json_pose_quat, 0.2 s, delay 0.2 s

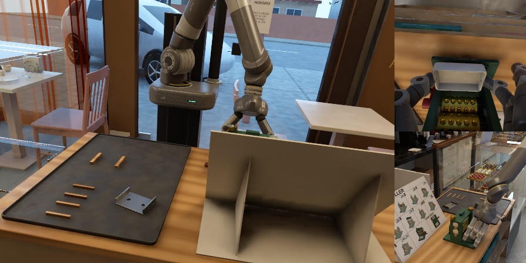R 422 319 59, 31 -1 -95, 0 100 -1, 83, tips 0 -56 176, 30 99 175, 0 50 178, -30 95 176. Base. Camera 1291 245 464, -91 -10 -39, -14 99 9
{"arm": {"position": [0.422, 0.319, 0.059], "rotation": [0.155, 0.000, 0.988, -0.006], "gripper": 0.083, "thumb": [0.000, -0.056, 0.176], "index": [0.030, 0.099, 0.175], "middle": [0.000, 0.050, 0.178], "ring": [-0.030, 0.095, 0.176]}, "base": [0.000, 0.000, 0.000]}

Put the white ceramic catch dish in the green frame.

{"arm": {"position": [0.435, 0.326, 0.059], "rotation": [0.156, 0.001, 0.988, -0.001], "gripper": 0.068, "thumb": [0.000, -0.021, 0.170], "middle": [0.000, 0.001, 0.164], "ring": [-0.030, 0.095, 0.175]}}
